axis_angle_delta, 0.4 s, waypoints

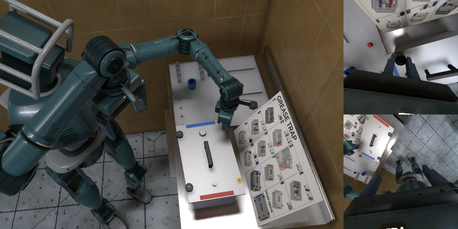R 351 29 562, 0 0 -100, 0 -100 0, 110. L 466 369 186, 0 0 -100, 26 -97 0, 28. Base. Camera 706 -197 1144, -38 42 -83, 80 59 -7

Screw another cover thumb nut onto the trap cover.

right position: 0.0 0.0 0.0
left position: -0.4 -0.1 -0.5; gripper: 0.0
base: 0.0 0.0 0.0
